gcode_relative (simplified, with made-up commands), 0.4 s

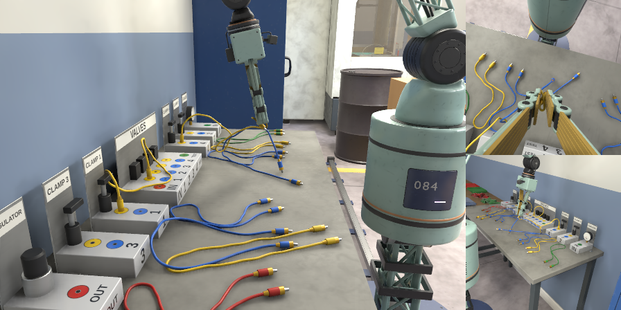R 77 -471 1017, -3 21 -98, 99 17 0, 13. Camera 1160 -371 1249, -94 -16 -31, -17 99 -1

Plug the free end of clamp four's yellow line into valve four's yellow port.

G91 G1 X-2.2 Y-9.0 Z15.5 A-5.7 B-1.9 C-1.1 S0.0
